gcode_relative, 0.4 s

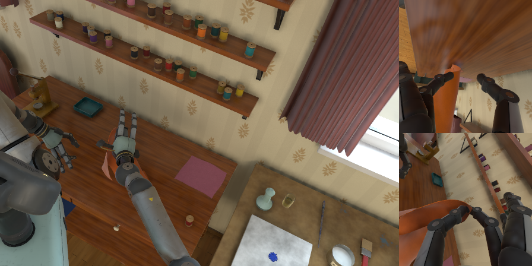R 345 419 1122, 6 98 -17, 44 12 89, 0, tips 0 -6 145, 23 78 145, 0 6 149, -23 78 145. L 170 545 899, 64 -18 -74, 29 96 2, 44, tips 0 31 145, 23 -103 129, 0 -30 146, -23 -102 130. Camera 225 -409 2016, 33 61 -72, 93 -33 15

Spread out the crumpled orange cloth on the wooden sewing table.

T1 G91 G1 X7.4 Y27.8 Z-0.4 A0.6 B15.6 C-3.8 S0.0
T2 G91 G1 X-4.0 Y3.5 Z1.1 A-0.1 B0.2 C0.4 S43.9
